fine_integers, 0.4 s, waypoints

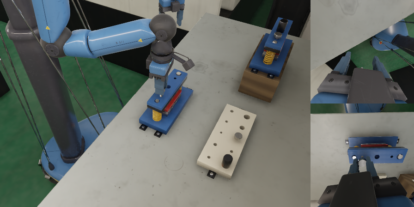R 335 -269 151, 0 0 -100, 42 91 0, 25. L 418 126 147, 0 0 -100, -97 -25 0, 68. Base. Camera 249 -937 789, 7 68 -73, 100 -9 0
33497,-26939,15079,6810,30653,50,2468,41819,12600,14735,-24863,19186,64,6794,0,0,0

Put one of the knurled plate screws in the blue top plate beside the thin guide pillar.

33448,-26931,13510,6809,30652,50,1296,41828,12606,14732,-24865,19187,64,6794,-1,-5,5
